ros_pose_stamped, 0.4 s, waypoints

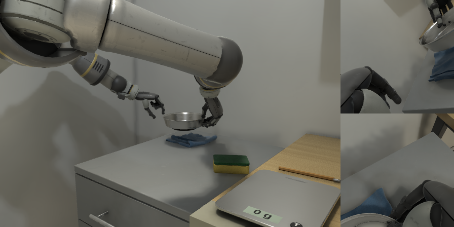R 799 -96 811, 8 68 -73, 46 -67 -58, 0, tips 13 35 104, 18 44 105, 4 46 105, -10 44 102, -24 42 92. L 831 145 794, 27 -32 -91, -58 69 -42, 15, tips 12 -20 105, 13 -59 105, 5 -36 62, -8 -34 55, -18 -33 50. Camera -64 -654 1046, 76 62 -20, 63 -77 0
right_pose: {position: {x: 0.7987, y: -0.0961, z: 0.8108}, orientation: {x: -0.906, y: -0.209, z: -0.122, w: 0.347}}
right_gripper: {position: 0.0000}
right_thumb: {thumb_x: 0.0129, thumb_y: 0.0345, thumb_z: 0.1038}
right_index: {index_x: 0.0178, index_y: 0.0442, index_z: 0.1052}
right_middle: {middle_x: 0.0037, middle_y: 0.0464, middle_z: 0.1050}
right_ring: {ring_x: -0.0105, ring_y: 0.0444, ring_z: 0.1017}
right_little: {little_x: -0.0235, little_y: 0.0419, little_z: 0.0915}
left_pose: {position: {x: 0.8308, y: 0.1446, z: 0.7943}, orientation: {x: -0.335, y: 0.917, z: -0.203, w: 0.073}}
left_gripper: {position: 0.0155}
left_thumb: {thumb_x: 0.0119, thumb_y: -0.0197, thumb_z: 0.1048}
left_index: {index_x: 0.0125, index_y: -0.0592, index_z: 0.1052}
left_middle: {middle_x: 0.0050, middle_y: -0.0363, middle_z: 0.0621}
left_ring: {ring_x: -0.0078, ring_y: -0.0336, ring_z: 0.0552}
left_little: {little_x: -0.0177, little_y: -0.0326, little_z: 0.0498}

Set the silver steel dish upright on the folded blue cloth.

right_pose: {position: {x: 0.8394, y: -0.0955, z: 0.7933}, orientation: {x: -0.906, y: -0.207, z: -0.123, w: 0.348}}
right_thumb: {thumb_x: 0.0181, thumb_y: 0.0655, thumb_z: 0.0848}
right_index: {index_x: 0.0159, index_y: 0.0259, index_z: 0.0951}
right_middle: {middle_x: 0.0041, middle_y: 0.0373, middle_z: 0.0999}
right_ring: {ring_x: -0.0096, ring_y: 0.0414, ring_z: 0.1007}
right_little: {little_x: -0.0235, little_y: 0.0418, little_z: 0.0915}
left_pose: {position: {x: 0.8302, y: 0.1446, z: 0.7947}, orientation: {x: -0.340, y: 0.915, z: -0.203, w: 0.073}}
left_gripper: {position: 0.0156}
left_index: {index_x: 0.0121, index_y: -0.0589, index_z: 0.1055}
left_middle: {middle_x: 0.0050, middle_y: -0.0364, middle_z: 0.0623}
left_ring: {ring_x: -0.0078, ring_y: -0.0336, ring_z: 0.0553}
left_little: {little_x: -0.0175, little_y: -0.0326, little_z: 0.0499}
